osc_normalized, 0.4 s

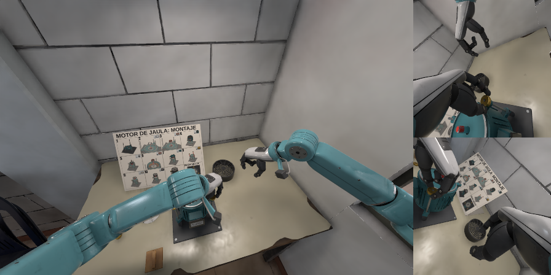R 468 -189 987, 0 1 -100, 75 66 0, 23, tips 15 20 124, 15 73 126, 6 43 74. L 383 -33 956, 0 0 -100, -83 55 0, 2, tips 3 -35 124, 29 -60 125, 7 -44 70. Base. Camera 134 -4 1432, 77 -3 -63, -4 -100 0

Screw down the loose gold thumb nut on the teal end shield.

[0.000, 0.000, 0.000, 0.000, 0.000, 0.000, 0.52, 0.000, 0.000, 0.000, 0.000, 0.000, 0.000, 0.000, 0.000, 0.000, 0.000, 0.000, 0.000, 0.000, 0.000, 0.000, 0.67, 0.085, 0.053, 0.000, -0.078, -0.050, 0.003, 0.000, 0.000, 0.000, 0.000, 0.000, 0.000]
